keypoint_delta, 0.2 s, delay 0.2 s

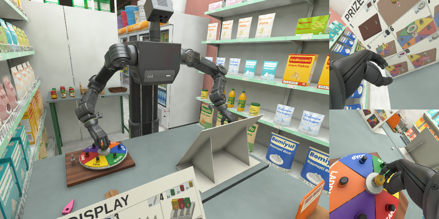R -297 459 736, 1 100 -1, 82 -1 -58, 2, tips 3 37 99, 24 55 104, 5 48 102, -8 34 48, -18 34 43. L 384 418 907, 0 100 0, -71 0 70, 31, tips 13 -17 105, 20 -61 106, 6 -61 106, -9 -34 56, -18 -33 50. Base. Camera 540, 1 32 95, 100 -3 0

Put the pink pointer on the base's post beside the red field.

R502498503504501498496501502t512517494i494482495m499491497r499501500l500501499 L501500501503501496497501503t501500500m500500500r500500500l500500500 B500500500
